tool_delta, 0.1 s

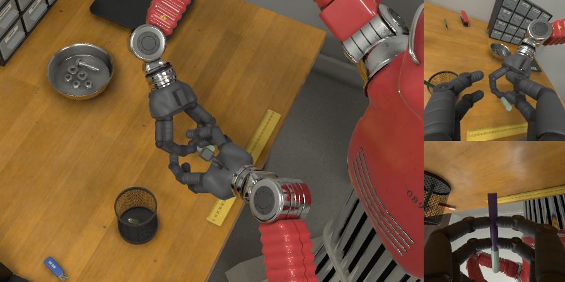R 16 1153 669, 41 64 -65, 80 9 60, 5, tips 18 -11 129, 18 10 129, -18 10 129, -18 -11 129. L 6 1036 601, -60 49 64, 54 -35 77, 34, tips 18 25 147, 18 -25 147, -18 -25 147, -18 25 146. Camera 1257, 4 86 52, 100 -4 0

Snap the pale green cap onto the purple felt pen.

R494510491491505483495t500511493i500481487m500480487r500521486 L545494479500500500499t500499500i500501499m500499500r500501501
